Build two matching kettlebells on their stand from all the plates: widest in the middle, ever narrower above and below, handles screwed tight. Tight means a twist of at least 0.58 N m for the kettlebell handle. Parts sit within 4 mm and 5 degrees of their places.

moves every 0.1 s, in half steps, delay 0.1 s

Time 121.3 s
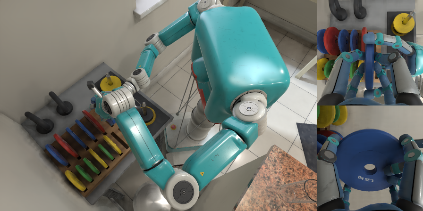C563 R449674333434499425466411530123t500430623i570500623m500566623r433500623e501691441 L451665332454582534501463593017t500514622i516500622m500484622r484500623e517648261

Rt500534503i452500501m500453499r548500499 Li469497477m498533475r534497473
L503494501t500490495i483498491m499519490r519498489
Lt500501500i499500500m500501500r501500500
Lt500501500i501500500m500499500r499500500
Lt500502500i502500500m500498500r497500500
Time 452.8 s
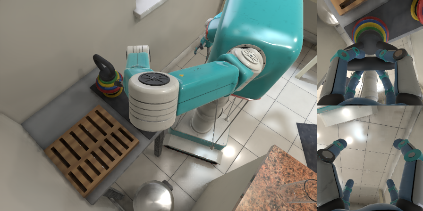C563 R585753489500600500478500597109t500439623i561500623m500562624r439500623e643668517 L487674356500600500411500545034t500523622i521500621m500476622r477500622e500584294

L499494498500576500500e502498499
L501494497500574500500
L500494500498574501500
L499494498500574500500
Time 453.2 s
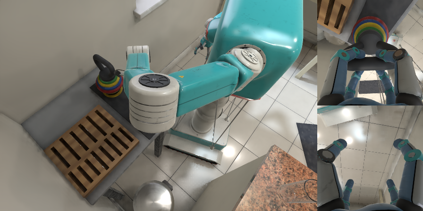C563 R585753489500600500478500597109t500439623i561500623m500562624r439500623e643668517 L487674356500600500448500585034t500523622i521500621m500476622r477500622e500584294

L501494497500576500500
L501494497501576502500e504496498
L499494498500576500500
L499494498500574500500
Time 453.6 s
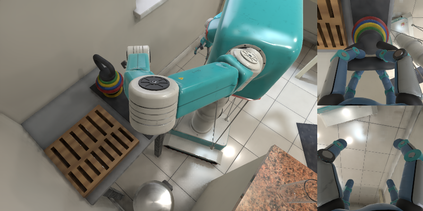C563 R585753489500600500478500597109t500439623i561500623m500562624r439500623e643668517 L487674355500600500501500600034t500523622i521500621m500476622r477500622e500585293

L499494498500574500500
L499494498500574500500
L499494498498570501500e503498501
L499494498498554501500
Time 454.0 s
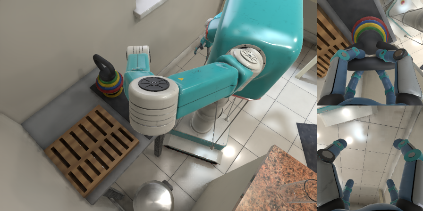C563 R585753489500600500478500597109t500439623i561500623m500562624r439500623e643668517 L487674355500600500554500584034t500523622i521500621m500476622r477500622e499586293

L499494498500538500500
hold
hold
Li488501495m501514494r513501495
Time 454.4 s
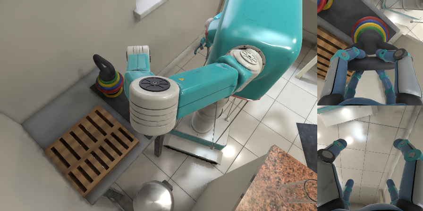C563 R585753489500600500478500597109t500439623i561500623m500562624r439500623e643669517 L487674355500600500576500565034t500523622i521500622m500476622r477500621e500586293

Li488501495m501514494r513501495
L499494498500506500500i488501495m501514494r512501495
L499494498500520500500i488502495m501514494r512502495
L499494498500536500500t500493497i488502495m501514494r512502495
L499494498499556503500i488502495m501514494r512502495e500496500
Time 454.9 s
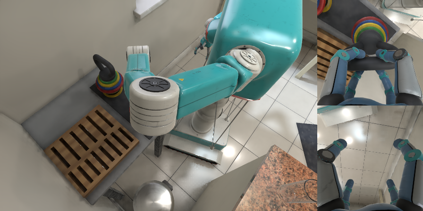C563 R585753489500600500478500597109t500439623i561500623m500562624r439500623e643669517 L487674355500600500580500560034t500523622i521500622m500476622r477500622e500586293

L499494498499568503500i488502495m501514494r512502495
L499494498500572500500i488502495m501514494r512502495
L499494498500574500500i488502494m501514494r512502495
L499494498500574500500i488502494m501514494r512502495e500496500
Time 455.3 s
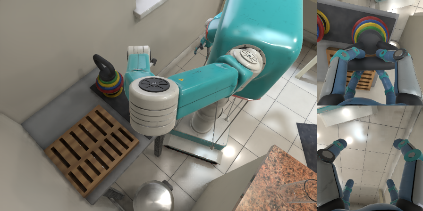C563 R585753489500600500478500597109t500439623i561500623m500562624r439500623e643668517 L487674355500600500598500517034t500524622i521500622m500476622r478500622e500586293

L499494498500572500500i488502494m501514494r512502495
L499494498500574500500i487502494m502514493r512502495
L499494498498574501500i487502494m502514493r512502495
L499494498498574501500t500492497i487502495m502514494r512502495
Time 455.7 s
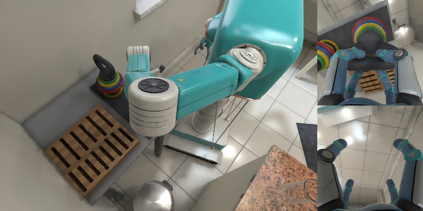C563 R585753489500600500478500597109t500439623i561500623m500562624r439500623e643668517 L487675355500600500593500464034t500523622i521500621m500477622r478500622e499586292

L499494498500574500500i487503494m502514494r512503495e504498498
L499494498500574500500i487503494m502515494r513503495
L499494498500568500500i487503494m502514494r512503495
L499494498500552500500i487503494m502514494r512503495
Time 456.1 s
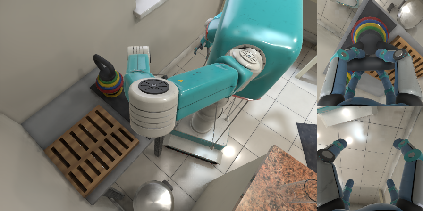C563 R585753489500600500478500597109t500439623i561500623m500562624r439500623e643669517 L487675355500600500560500420033t500523622i522500621m500477622r478500622e499587293

L499494498500536500500i487503494m502514494r512503495
L499494498501518502500i487503494m502514494r511503495
Lt500493497i487503494m502513494r511503495
L499494498500500500500i487503494m502513494r511503495
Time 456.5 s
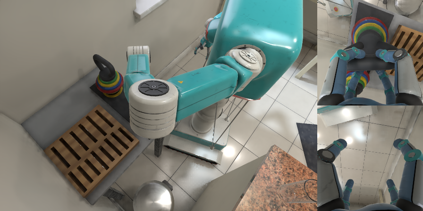C563 R585753489500600500478500597109t500439623i561500623m500562624r439500623e643668517 L487675355500600500535500406033t500523622i521500621m500476622r478500622e500587292

Li487503494m502513494r511503495
Li487503494m502513494r511503495
Lt500496498i492502497m501508497r507502497
Lt500499500i499500500m500501500r501500500
Lt500501500i501500500m500499500r499500500
Lt500502500i502500500m500498500r498500500
Lt500504500i503500500m500497500r497500500
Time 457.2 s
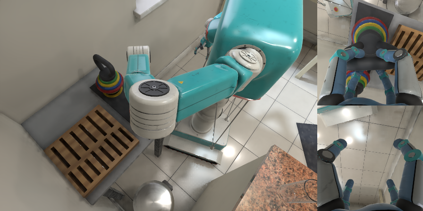C563 R585753489500600500478500597109t500439623i561500623m500562624r439500623e643668517 L487674355500600500535500406037t500525622i523500622m500475623r476500622e500587292

Lt500506500i507500500m500494500r493500500
Lt500510500i512500500m500491500r489500500
Lt500509501i511500501r491500501
Lt500504501i506500501
